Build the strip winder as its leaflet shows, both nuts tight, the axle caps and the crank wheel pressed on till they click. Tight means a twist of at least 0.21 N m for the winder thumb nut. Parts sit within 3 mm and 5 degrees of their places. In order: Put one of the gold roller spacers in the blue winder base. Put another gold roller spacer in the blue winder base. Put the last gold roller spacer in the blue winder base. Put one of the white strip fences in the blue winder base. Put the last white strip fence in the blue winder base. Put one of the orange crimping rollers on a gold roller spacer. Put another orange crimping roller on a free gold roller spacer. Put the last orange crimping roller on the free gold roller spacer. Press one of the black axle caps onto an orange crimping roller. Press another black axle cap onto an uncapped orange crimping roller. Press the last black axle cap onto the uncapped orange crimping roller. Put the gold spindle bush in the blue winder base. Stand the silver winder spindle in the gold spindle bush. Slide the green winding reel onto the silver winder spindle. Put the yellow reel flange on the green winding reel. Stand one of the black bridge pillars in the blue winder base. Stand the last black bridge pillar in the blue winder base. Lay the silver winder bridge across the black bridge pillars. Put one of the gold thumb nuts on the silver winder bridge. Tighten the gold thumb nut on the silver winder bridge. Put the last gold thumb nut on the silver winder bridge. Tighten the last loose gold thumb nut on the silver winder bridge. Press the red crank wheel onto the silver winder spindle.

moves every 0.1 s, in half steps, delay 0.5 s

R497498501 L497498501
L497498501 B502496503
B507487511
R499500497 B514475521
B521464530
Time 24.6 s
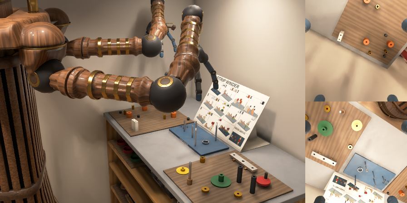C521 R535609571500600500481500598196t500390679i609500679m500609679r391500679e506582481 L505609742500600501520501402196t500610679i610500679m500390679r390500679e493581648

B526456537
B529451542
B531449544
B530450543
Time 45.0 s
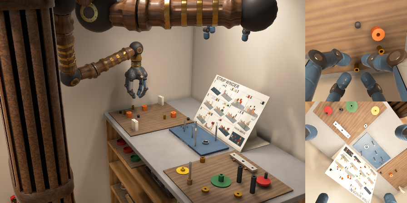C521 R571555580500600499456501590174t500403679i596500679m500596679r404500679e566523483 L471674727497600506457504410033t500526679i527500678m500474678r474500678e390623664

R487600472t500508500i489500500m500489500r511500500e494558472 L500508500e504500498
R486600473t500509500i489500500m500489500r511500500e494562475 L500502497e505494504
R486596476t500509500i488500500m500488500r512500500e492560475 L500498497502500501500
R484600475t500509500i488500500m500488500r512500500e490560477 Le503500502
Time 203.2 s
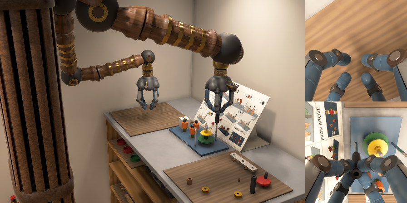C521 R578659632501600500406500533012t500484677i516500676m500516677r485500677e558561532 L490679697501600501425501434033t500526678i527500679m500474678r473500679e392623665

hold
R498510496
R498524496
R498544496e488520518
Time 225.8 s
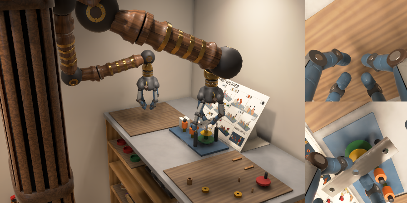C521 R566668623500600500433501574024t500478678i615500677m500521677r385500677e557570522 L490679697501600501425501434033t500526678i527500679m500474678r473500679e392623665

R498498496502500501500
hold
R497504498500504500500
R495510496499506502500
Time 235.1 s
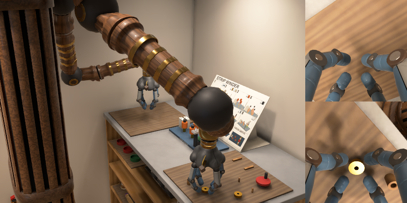C521 R549697528500600500457500590045t500468679i533500679m500532679r467500679e531577437 L490679697501600501425501434033t500526678i527500679m500474678r473500679e392623665

Rt500500499i498500499m500499500r501500500
Rt500511493i483500489m500483490r516500490
Rt500522487i468500480m500469480r531500480
R497486500t500522488i468500480m500469480r532500480
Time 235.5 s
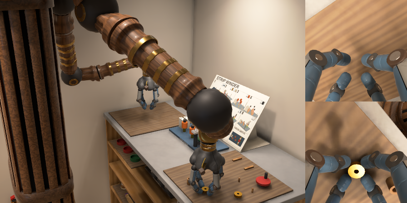C521 R549699527501600500457500590027t500476677i522500676m500522676r477500676e530578438 L490679697501600501425501434033t500526678i527500679m500474678r473500679e392623665

R499472504500498500500t500522487i468500479m500469480r532500479
R506456525500490500500t500522487
R511448550500484500500i469500479
R520450575500482500500t500521488i469500480m500471481r531501480
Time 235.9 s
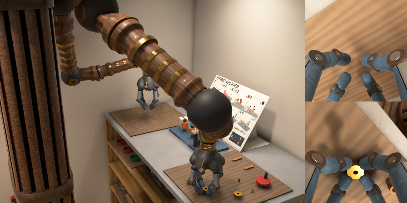C521 R549699527501600500457500590024t500478676i521500676m500521676r478500676e530578438 L490679697501600501425501434033t500526678i527500679m500474678r473500679e392623665

R524458591499482502500i470500481m500471482r530501481
R524466601499480502500
R524472604500480500500t500519489i471500482m500472483r529500483
R526474602501480498500t500518489i473499482m500473483r527500483
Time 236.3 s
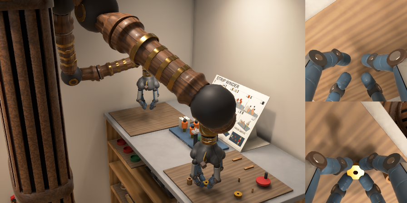C521 R550692531501600500453500588022t500479676i520500676m500520676r478500676e533575438 L490679697501600501425501434033t500526678i527500679m500474678r473500679e392623665

R525476600501480498500t500517490i474499483m500474484r526500484
R525476600501482498500i475499484m501475485r525500484
R527476601501482498500t500516491i476499485m501476486r525500485e534488599
R528476599501482498500e530484601
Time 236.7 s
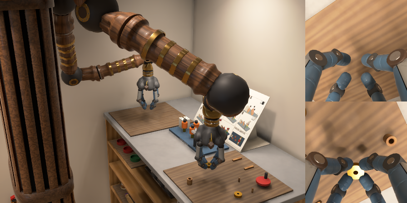C521 R556684552500600499440500580022t500479677i520500677m500521676r478500676e544573454 L491679697500600501425501434033t500526678i527500679m500474678r473500679e392623665

R528476599501480498500i476499486m500477487r524500486e524486598
R525476600503480500500e517490598
R525476600503482500500t500515491i477499486m500478487r523500486e511488598
R527476598501482498500r522500487
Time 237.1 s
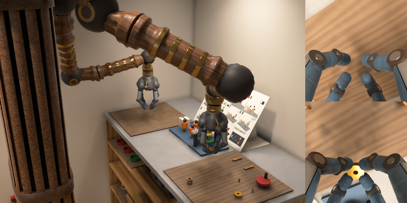C521 R562679574500600499429500571023t500479677i520500677m500521677r478500677e553572474 L490679697501600501425501434033t500526678i527500679m500474678r473500679e392623665

R527476598501480498500t500515492i478499487m500479488
R527476598501480498500
R525478594501482498500
R520484580502482497500e487486590
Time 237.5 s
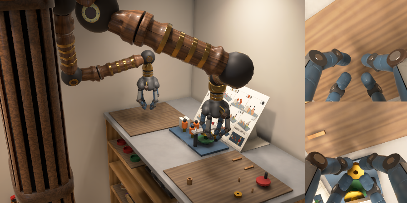C521 R568674597500600500420500559023t500479677i520500677m500521677r478500677e559569496 L490679697501600501425501434033t500526678i527500679m500474678r473500679e392623665

R517492562502482497500t500514492m500480488r521500488
R511500537503484500500i479499488m500480489
R506506518503488500500r520500489
R503506502502494497500m500481489
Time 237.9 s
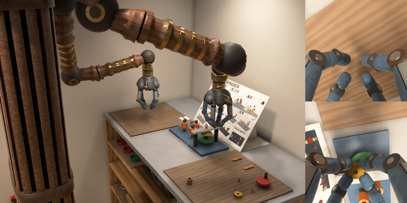C521 R573670617500600499412500548023t500478677i520500677m500521677r478500677e559566519 L490679697501600501425501434033t500526678i527500679m500474678r473500679e392623665

R500502497
R498498496
hold
hold
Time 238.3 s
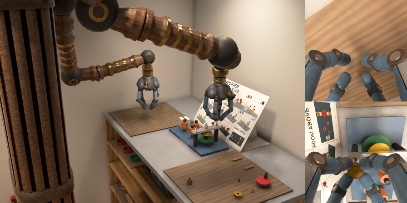C521 R577668632499600500406500535023t500478677i521500677m500521677r478500677e556564534 L490679697501600501425501434033t500526678i527500679m500474678r473500679e392623665

hold
R499498494
hold
hold
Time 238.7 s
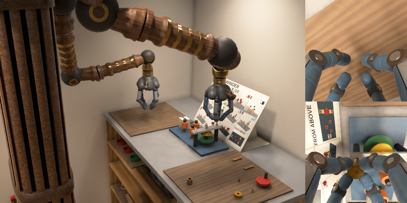C521 R578669632501600500406501534023t500478677i520500677m500521677r478500677e556564535 L490679697501600501425501434033t500526678i527500679m500474678r473500679e392623665

hold
R498504496
R499510494i480500488r519499489
R499512494
R498512496500498500500
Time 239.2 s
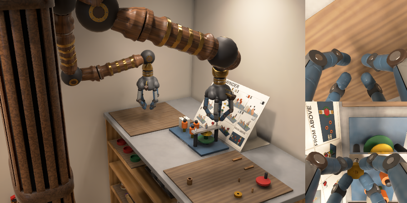C521 R578669632501600500406501534023t500478677i520500677m500521677r478500677e556564535 L490679697501600501425501434033t500526678i527500679m500474678r473500679e392623665

R498514496
R498516496500500500500
R498514496
R500508497
hold
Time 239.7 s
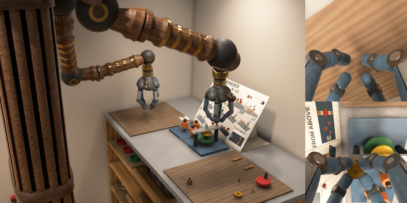C521 R578671632501600500406501534023t500478677i520500677m500521677r478500677e555566535 L490679697501600501425501434033t500526678i527500679m500474678r473500679e392623665

R499502494
hold
hold
R500502497500542500500t500514492i480498488r520500489e482540501
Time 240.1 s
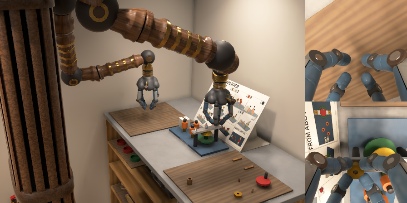C521 R578675632500600500406500533023t500478677i520500677m500521677r478500677e554568536 L490679697501600501425501434033t500526678i527500679m500474678r473500679e392623665

R498502499500586500500e462582493
R498502496500600500500e448598494
R499502494500600500500e449580503
R499502494500600500500
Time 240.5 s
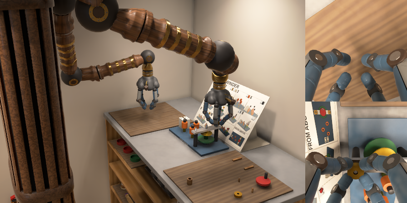C521 R578675632501600500406500533023t500479677i520501677m500521677r478500677e554568536 L490679697501600501425501434033t500526678i527500679m500474678r473500679e392623665

R499502494498600499500i479500488m499480489r520498489
R499502494498598499500
R499502494498598499500
R499502494500598500500e484518510
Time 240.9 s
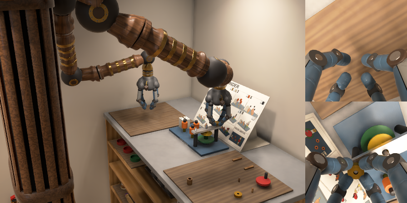C521 R578675632500600500440500580023t500479677i521500677m501521677r478501677e548582534 L490679697501600501425501434033t500526678i527500679m500474678r473500679e392623665

R499502494500600500500
R499502494498602499500
R499502494498604499500e482516513
R499502494500604500500
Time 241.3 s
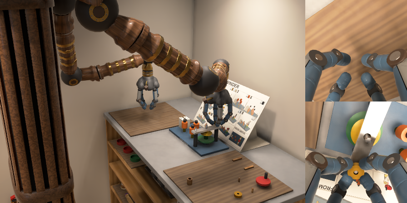C521 R577675631500600500510500599023t500479677i521500677m501521677r478501677e542590534 L490679697501600501425501434033t500526678i527500679m500474678r473500679e392623665

R498502493500602500500
R498502493498602499500e480514512
R498502493498604499500
R498502493500604500500m498480489r519498490
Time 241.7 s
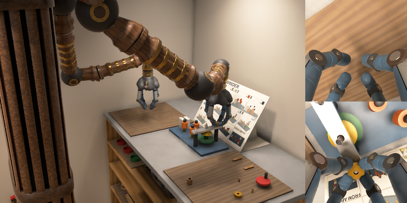C521 R577675631500600499576501565023t500479677i521500677m501521677r478500677e538595535 L490679697501600501425501434033t500526678i527500679m500474678r473500679e392623665

R498502493500602500500
R498502493498602499500e483510515
R497502495498604499500
R497502495500604500500
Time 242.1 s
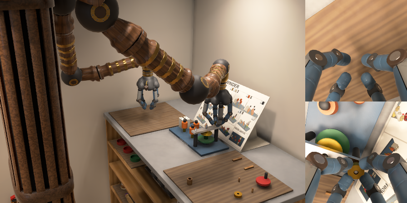C521 R577675632499600500600501493023t500479677i521500677m501521677r478500677e533599537 L490679697501600501425501434033t500526678i527500679m500474678r473500679e392623665

R497502495500602500500e482508516
R497502495498602499500
R497502495498576499500
R497502495500534500500
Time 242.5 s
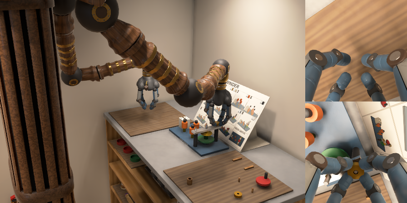C521 R577675632499600500566500425023t500478677i521499677m500521677r478500677e529602539 L490679697501600501425501434033t500526678i527500679m500474678r473500679e392623665

hold
hold
Rt500511494i485501492m499487493r513500493
R497500495t500503498i495500498m500496498r504500498
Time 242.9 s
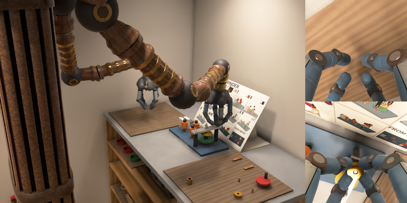C521 R577675632500600500497500400023t500478677i521499677m500521677r478499677e524605541 L490679697501600501425501434033t500526678i527500679m500474678r473500679e392623665

Rt500499500i501500500m500501500r499500500
Rt500499500i501500500m500501500r499500500
R497498498t500499500i502500500m500502500r498500500
R498496499500494500500t500498500i502500500m500502500r498500500
R498494499500456500500t500495500i506500500m500506500r495500500
R498494499500416500500t500494501i507501501m500506501r495501501e524482496
R500494497500400500500t500496501m500506502r495501501
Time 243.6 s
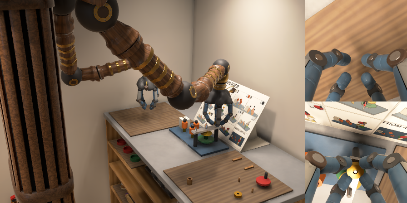C521 R577675632500600500489500401026t500476678i522499678m500522677r477499678e523606542 L490679697501600501425501434033t500526678i527500679m500474678r473500679e392623665

R501492496502396501500
R500494497502398501500m500503501e526478493
R501494496500400500500t500499500
R500496497500402500500i501500500
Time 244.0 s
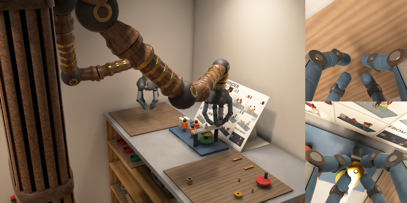C521 R576675632499600500512500401034t500472678i526499678m500525677r473499678e524606541 L490679697501600501425501434033t500526678i527500679m500474678r473500679e392623665

R498498499502402501500r499500500
R500498497500402503500e525474497
R498498496499402502500
R500498497500402500500
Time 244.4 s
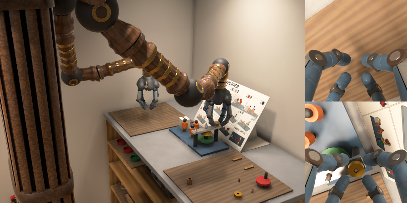C521 R577674632500600500579500438042t500469679i530500679m500530679r470500678e529602539 L490679697501600501425501434033t500526678i527500679m500474678r473500679e392623665

R498500496502400501500e521476499
R501498496502400501500
R500496497502402501500
R498496496500402500500
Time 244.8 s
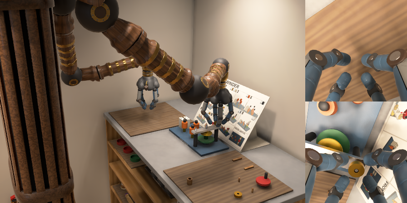C521 R577674631500600499600500509043t500469679i531500679m500531679r469500679e533599537 L490679697501600501425501434033t500526678i527500679m500474678r473500679e392623665

R498498496500402500500e520474503
R497498498499402502500
R500496497500402500500e525466504
R498498499502402501500
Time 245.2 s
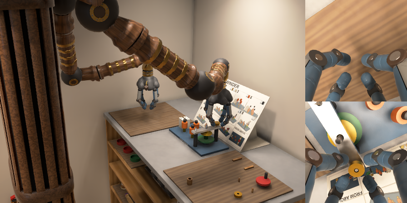C521 R577674631500600500565500576043t500469679i531500679m500531679r469500679e538594535 L490679697501600501425501434033t500526678i527500679m500474678r473500679e392623665

R500498497502402501500e519470505
R498498496500402500500
R498496496500400500500
R498498496499400502500
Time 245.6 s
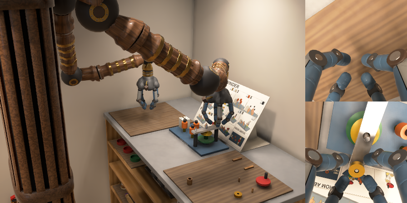C521 R577674631500600499496501600043t500469679i531500679m500531679r469500679e542590534 L490679697501600501425501434033t500526678i527500679m500474678r473500679e392623665

R500498497500402500500e513476510
R498498499502404501500
R498498496500406500500
R498498496500406500500
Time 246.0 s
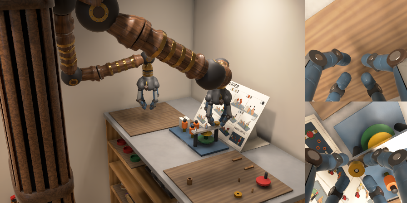C521 R578674632501600500428501570043t500469679i531500679m500531679r469500679e546584533 L490679697501600501425501434033t500526678i527500679m500474678r473500679e392623665

R498498496502406501500e508478509
R500500497502404501500e519454515
R498500499500402500500e526428526
R500500497500414500500t500503500i496500500m500496500r503500500e522426530
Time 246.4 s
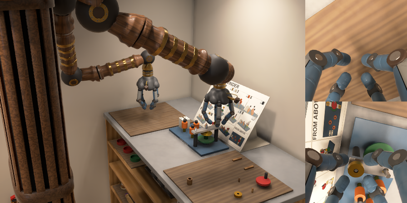C521 R578674632500600500400500502043t500469679i531500679m500531679r469500679e549579534 L490679697501600501425501434033t500526678i527500679m500474678r473500679e392623665

R502498497502452501500t500504500i495500500m500495500r504500500
R500500497t500504500m500495500r504500500
Rt500504500i495500500m500495500r505500500
Rt500504500i495500500m500495500r504500500
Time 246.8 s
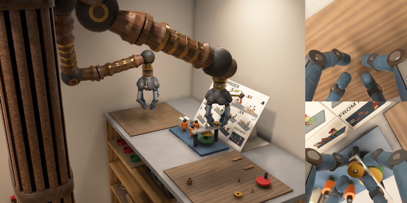C521 R577675632500600500424500435043t500469679i531500679m500531679r469500679e552573535 L490679697501600501425501434033t500526678i527500679m500474678r473500679e392623665

Rt500504500r505500500
R497498498500514500500t500503499i495500498m500494498r505500498
R497498498500550500500t500508496i487500494m500486493r513500494e484542495
R498498499500584500500t500510494i484500491m500484491r515500492e468582485
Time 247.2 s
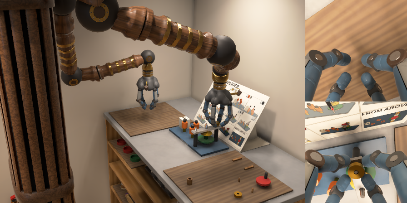C521 R577675632500600500448500415034t500473679i527500679m500527679r472500679e555564538 L490679697501600501425501434033t500526678i527500679m500474678r473500679e392623665

R497498498500602500500m499484491e453600488
R498498499500608497500t500508496m498485492r512499494e442602499
R500498497500606497500i485501492r513499493e441586507
R498498496500602497500t500509495i484501491m498484491
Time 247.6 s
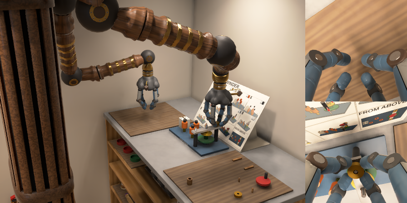C521 R577675632500600500440500420026t500477678i523500679m500522679r477500678e555564538 L490679697501600501425501434033t500526678i527500679m500474678r473500679e392623665

R498498496498600499500r514499492
R500498497498600499500
R500498497500600500500
R498496496501600498500t500510495m499484491
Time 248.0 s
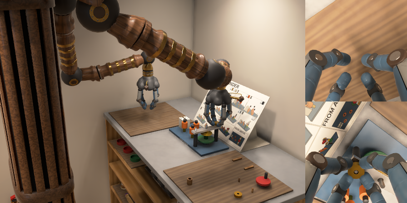C521 R577675632500600500401500484024t500478677i522499678m501521678r478500678e546584534 L490679697501600501425501434033t500526678i527500679m500474678r473500679e392623665

R498496496498598499500i483501491m499482490r516500492
R500498497498598499500e486510514
R500498497500598500500
R499496494500600500500
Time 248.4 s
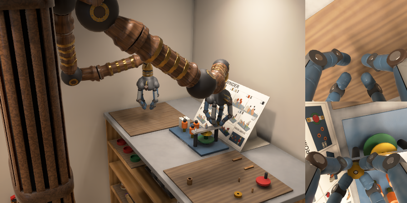C521 R578675632500600500418500557024t500478677i521500678m501521678r478500677e539593535 L490679697501600501425501434033t500526678i527500679m500474678r473500679e392623665

R499498494500600500500m498483491r515499492
R498498496498598499500
R498498496498598499500i484501491r514499492
R498498496500598500500e486506514
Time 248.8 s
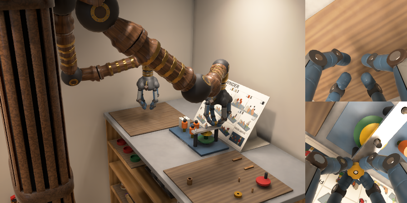C521 R578676632500600500479500598024t500478677i521500678m501521678r478500677e535597536 L490679697501600501425501434033t500526678i527500679m500474678r473500679e392623665

R498498496500600500500t500509496m499484491
R498498496500600500500r514499493
R498498496498598499500
R498498496498598499500i485502492r513500493
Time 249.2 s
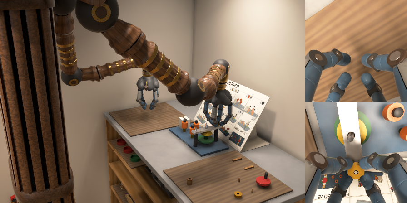C521 R577676631500600499552501585024t500478677i521500678m500521678r478500678e530601538 L490679697501600501425501434033t500526678i527500679m500474678r473500679e392623665

R498498496501598498500t500508495i486502492m498485492e486506512
R498498496501598498500t500508496i487502493m498486493r512500494
R498498496500598500500i487501493
R497498495500600500500i486501492m499485492r513500493
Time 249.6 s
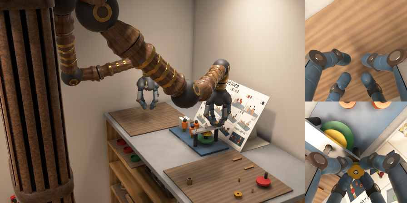C521 R577676631499600500597501525024t500478678i521500678m501521678r478500677e526604540 L490679697501600501425501434033t500526678i527500679m500474678r473500679e392623665

R498498496498600499500i485501492
R497498498498598499500
R497498498498598499500e490500515
R497498498500598500500i486502493m499486493r512500494
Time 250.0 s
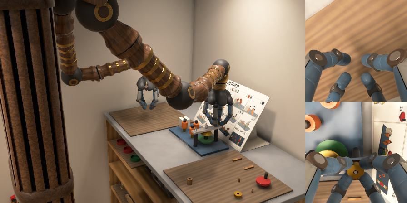C521 R577676632499600500588501452024t500478678i521500678m500521678r478500677e522607542 L490679697501600501425501434033t500526678i527500679m500474678r473500679e392623665

R497498498500572500500
R497498498498532499500
hold
hold
